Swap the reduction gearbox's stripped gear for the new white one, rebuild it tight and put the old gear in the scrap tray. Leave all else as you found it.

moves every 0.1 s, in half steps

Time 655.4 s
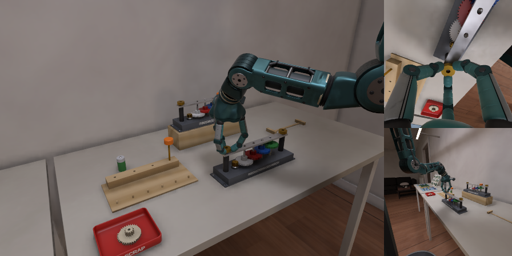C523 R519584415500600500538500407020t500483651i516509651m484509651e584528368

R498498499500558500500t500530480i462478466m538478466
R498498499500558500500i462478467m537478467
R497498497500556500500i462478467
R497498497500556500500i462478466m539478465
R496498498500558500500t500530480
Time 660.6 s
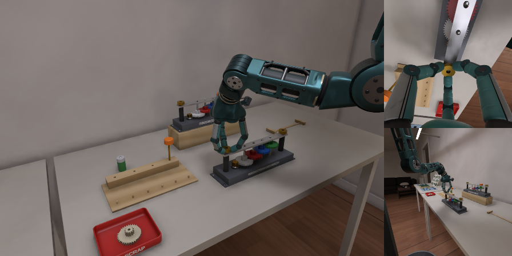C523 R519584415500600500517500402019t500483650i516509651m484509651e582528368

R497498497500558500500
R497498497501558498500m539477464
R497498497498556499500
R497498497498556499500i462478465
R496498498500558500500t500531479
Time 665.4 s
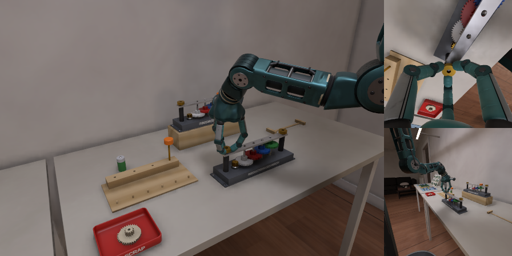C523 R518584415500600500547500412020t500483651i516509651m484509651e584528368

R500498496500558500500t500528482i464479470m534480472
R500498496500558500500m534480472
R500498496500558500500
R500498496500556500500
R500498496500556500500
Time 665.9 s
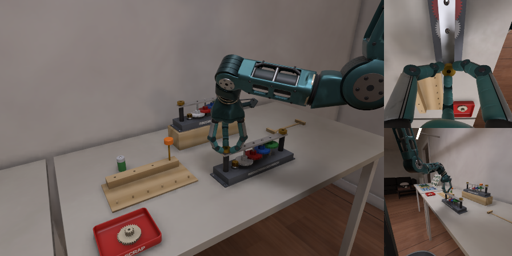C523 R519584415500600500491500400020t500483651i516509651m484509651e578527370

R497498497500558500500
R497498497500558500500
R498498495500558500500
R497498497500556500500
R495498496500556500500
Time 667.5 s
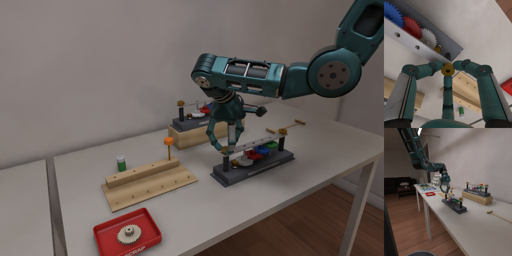C523 R519584415500600500420500440025t500479652i517510652m482510652e564523376

Rt500499499i501501499m498501499
Rt500499499i502501500m498501500
Rt500500499i502501500
R500500500500494500500
R500500500500464500500
R501500498500430500500t500501499
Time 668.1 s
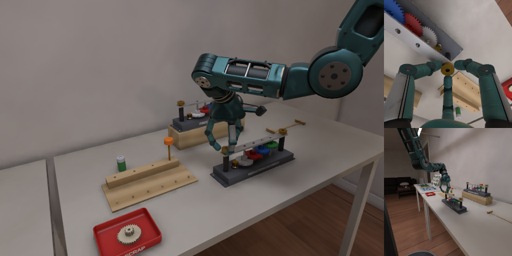C523 R518584415500600500427500431029t500478651i520511651m480511652e565523376

R501500498500412500500
R502500501500410500500
R502500501501410503500
R500500500501410503500
R500500500500410500500t500501500
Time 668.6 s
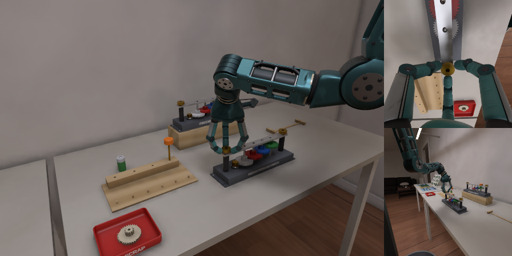C523 R518584415500600500502500400029t500478650i520511651m480512652e578527370

R502500501500410500500
R502500501499410502500t500499501
R500500500501416503500t500498501i501501500
R499500502501448503500i501501501
R501500503502482501500
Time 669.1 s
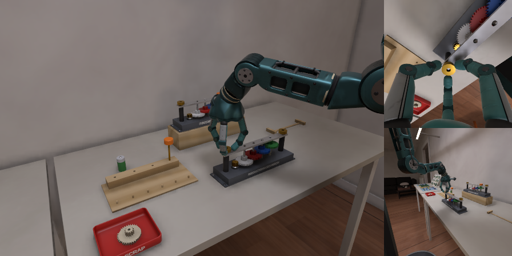C523 R518584415500600500568500427030t500477651i520512651m480512652e586529367

Rt500498501i501501501m498501501
Rt500500501i499499500m501500501
Rt500503501i496498500m503498501
hold
Rt500505500i496498500m504498500
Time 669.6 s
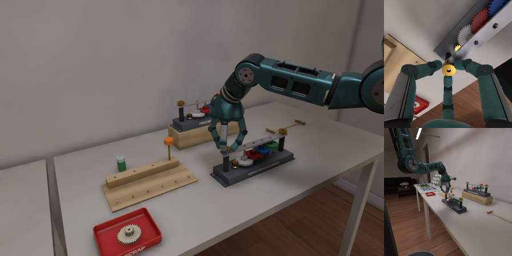C523 R518584415500600501569501428026t500479653i519511652m482511653e586529367

Rt500503499i496498499m505497498
Rt500513493i483490490m518490489
R500500500500504500500t500523487i471483480m530483479
R500500500500522500500t500524486i469482477m531482477
R501498498498544499500t500526484i466480473m533481473
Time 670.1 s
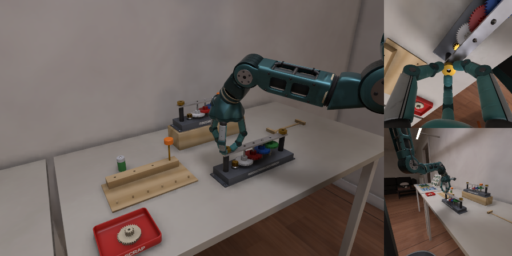C523 R518584415500600500560500420020t500483651i517510651m485509651e586529367

R503498499500554500500i465480472m534481473
R503498499500556500500t500526484
R501498498500558500500t500526483i465480471m534481472
R501498498500558500500
R501498498500556500500t500527483i464479470m534481471
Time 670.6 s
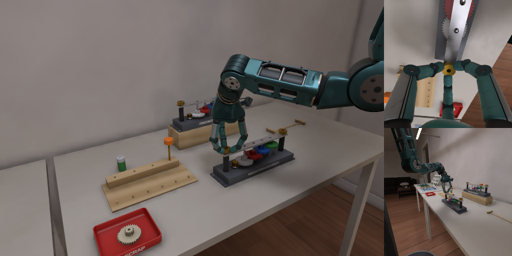C523 R518584415500600500517500401019t500483650i517510651m485509651e581528369

R501498498500556500500t500528482i463479468m536480469
R502498496501556498500i462478468m536480469
R502498496499556497500m536480469
R502498496498556499500m536480469
R502498496500556500500
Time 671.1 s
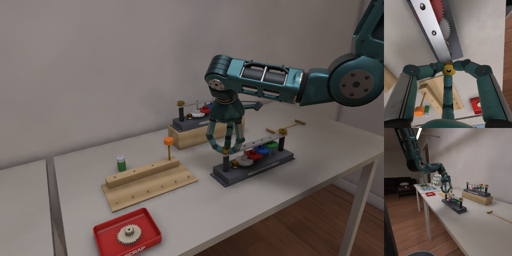C523 R518584415500600500460500408019t500483650i517510651m485509651e573526372

R500498496500556500500
R500498496498556499500
R500498496498556499500
R500498496498552499500
R498498495500532500500
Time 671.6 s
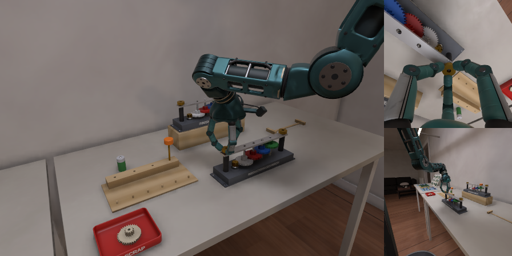C523 R519584415500600500421500439019t500483650i517510651m485509651e565523376

R498498495500512500500
Rm536481470
Rm536481470
Rt500522488i470483478m529484479
Rt500508497i488493495m511494495
Rt500499500i500500501m500500501
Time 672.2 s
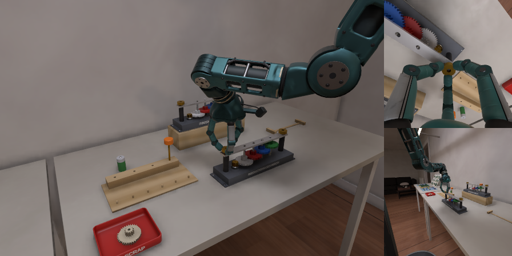C523 R519584415500600501419501441021t500482651i517510652m484509652e564523376

Ri501500500m499500500
Rt500499499i501501499m499501499
Rt500499499i502501499m499501499
Rt500499499m498501499
hold
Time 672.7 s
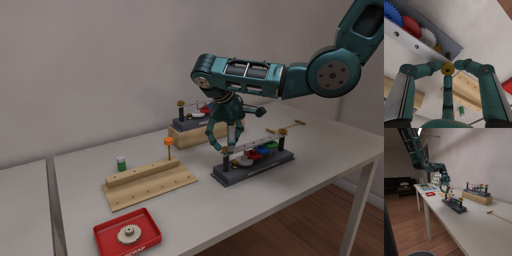C523 R518584415500600500420500440028t500478651i520511651m482511651e564523376

R500500500498494499500t500500499
R500500500498462499500
R500500500500428500500
R500500500502412501500
R502498501499410502500
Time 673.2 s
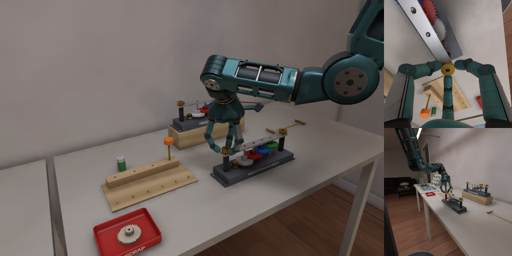C523 R518584415501600500461500408029t500478650i520512651m481511651e570525373

R502498501499410502500t500501500
R500500500502410501500
R500502500502412501500
R502500501500412500500t500498502i501501501m498501501
R502500501499410502500t500497502
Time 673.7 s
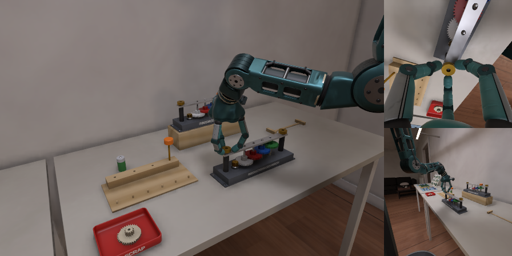C523 R518584415501600500543499410030t500477651i521512652m480512652e582528368

R502500501499416502500m498501501
R502500501502448501500t500498500i501501500
R499500502502482501500m499501500
Rt500499500
R500500500t500502500i498499500m502499500
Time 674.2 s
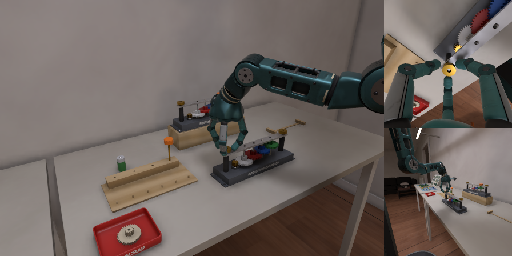C523 R518584415500600500569500428034t500475652i522513652m478512652e586529367

Rt500504500i496498500m504498500
hold
Rt500504500i496498500m504498500
Rt500504500i496498500m503498500
Rt500503498i494497497m506497497
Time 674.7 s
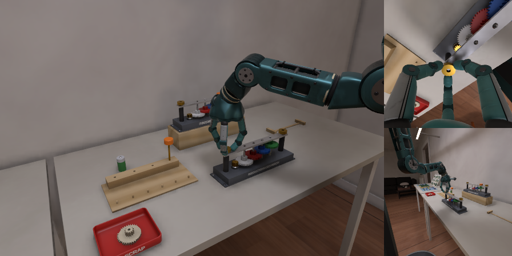C523 R518584415500600500569500427024t500481652i518510653m482510653e586529367

Rt500514492i479488487m521488487
Rt500525485i467481475m532481475
R500498500500502500500t500530481i462478467m538478467
R500498500500522500500t500533477i458476459m541476461
R502498501500544500500
